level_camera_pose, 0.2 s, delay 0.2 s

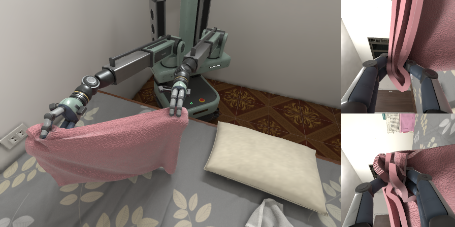R -349 413 289, -17 3 -98, 0 100 3, 9, tips 0 -20 147, 12 5 148, -12 6 147. L 21 414 387, -14 1 -99, 0 100 1, 5, tips 0 13 146, 12 -9 148, -12 -8 147. Camera 775, 1 73 69, 100 -1 0
R413603322483503402500600503009t500500500i500500500m500500500 L505603347486501401500600501005t500500500i500500500m500500500

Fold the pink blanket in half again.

R414647317483517403503598517000t500515495i500490496m500491496 L506648341486516402503599516000t500470482i500526486m500525486
